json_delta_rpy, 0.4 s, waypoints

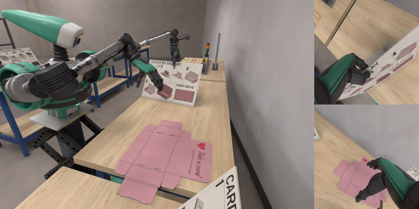R 494 55 244, 0 0 -100, 100 0 0, 96, tips 15 -12 123, 21 106 124, 4 106 125, -13 107 122, -28 104 102. L 489 566 245, -13 -55 -82, -21 -80 57, 0, tips 15 -43 122, 20 -55 125, 4 -55 124, -13 -53 121, -27 -56 108. Base. Camera 771 -630 497, -30 85 -43, 95 32 -1

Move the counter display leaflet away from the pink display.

{"right": {"position": {"x": 0.2, "y": -0.1, "z": -0.1}}, "left": {"position": {"x": 0.3, "y": -0.8, "z": 0.1}, "rotation": {"roll": 1.9, "pitch": -0.4, "yaw": 0.0}, "thumb": {"thumb_x": 0.0, "thumb_y": 1.2, "thumb_z": 0.1}, "index": {"index_x": 0.0, "index_y": -1.0, "index_z": 0.0}, "middle": {"middle_x": 0.0, "middle_y": -1.0, "middle_z": 0.0}, "ring": {"ring_x": -0.1, "ring_y": -1.0, "ring_z": 0.0}, "little": {"little_x": 0.0, "little_y": -1.0, "little_z": 0.0}}}
